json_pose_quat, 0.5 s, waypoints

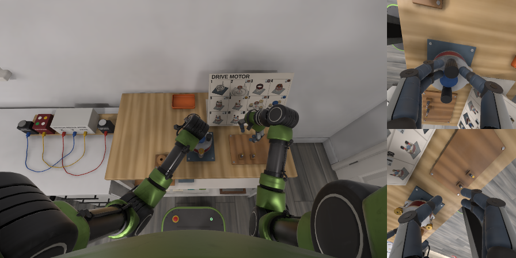R 469 -246 1054, 0 0 -100, -70 -72 0, 35, tips 0 -27 146, 12 26 147, -12 26 147. L 487 1 994, 1 2 -100, 100 8 2, 28, tips 0 23 145, 12 -22 147, -12 -22 146. Base. Head 0 62. Camera 98 -1 1803, 47 0 -88, 0 -100 0
{"right": {"position": [0.469, -0.246, 1.054], "rotation": [0.000, 0.926, -0.377, 0.002], "gripper": 0.035, "thumb": [0.000, -0.027, 0.146], "index": [0.012, 0.026, 0.147], "middle": [-0.012, 0.026, 0.147]}, "left": {"position": [0.487, 0.001, 0.994], "rotation": [0.001, -0.677, -0.736, -0.012], "gripper": 0.028, "thumb": [0.000, 0.023, 0.145], "index": [0.012, -0.022, 0.147], "middle": [-0.012, -0.022, 0.146]}, "base": [0.000, 0.000, 0.000], "head": [-0.001, 1.082]}

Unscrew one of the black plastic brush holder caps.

{"left": {"rotation": [0.001, -0.676, -0.736, -0.012], "gripper": 0.020, "thumb": [0.000, 0.022, 0.145], "index": [0.012, -0.014, 0.147], "middle": [-0.012, -0.016, 0.146]}}
